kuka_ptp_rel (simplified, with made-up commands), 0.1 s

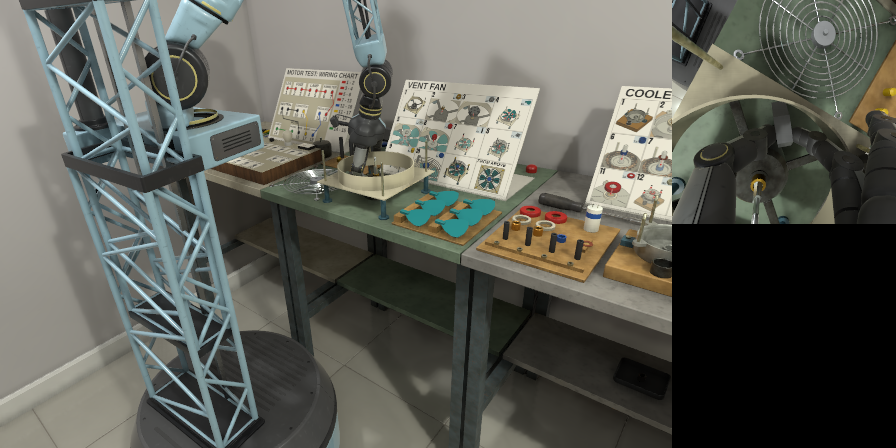R joints 40 37 7 132 28 22 -84, 458 -184 864, 3 28 -96, 92 38 14, 15, tips 0 -20 175, 30 107 170, 0 18 177, -30 111 167. Torso joints 555. Camera -541 -923 1322, 68 58 -45, 61 -79 -8

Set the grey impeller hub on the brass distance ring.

PTP_REL {A1 3.52, A2 -0.05, A3 3.07, A4 1.07, A5 1.60, A6 -1.99, A7 -2.79}
GRIP(0.3)
SET_index({index_x 0.0, index_y -1.4, index_z 0.8})
SET_ring({ring_x 0.0, ring_y -2.4, ring_z 1.5})
